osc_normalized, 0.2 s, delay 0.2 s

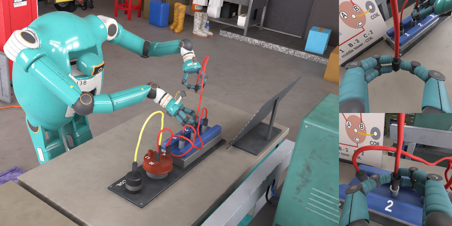R 624 150 135, 89 20 -40, 26 -96 11, 13, tips 0 -17 129, 12 11 132, -12 15 132. L 478 380 175, 63 -43 -64, -66 -73 -16, 11, tips 0 16 129, 12 -13 129, -12 -13 131. Base. Camera 1305 -1166 922, -47 76 -45, 82 57 10

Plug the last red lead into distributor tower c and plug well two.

[0.000, 0.001, -0.057, 0.000, 0.000, 0.000, 1.00, 0.000, 0.000, 0.000, 0.000, 0.000, 0.000, 0.000, 0.000, 0.000, 0.000, 0.000, 0.000, 0.000, 0.000, 0.000, 1.00, 0.000, 0.000, 0.006, 0.000, 0.000, 0.000, 0.000, 0.000, -0.006, 0.000, 0.000, 0.000]
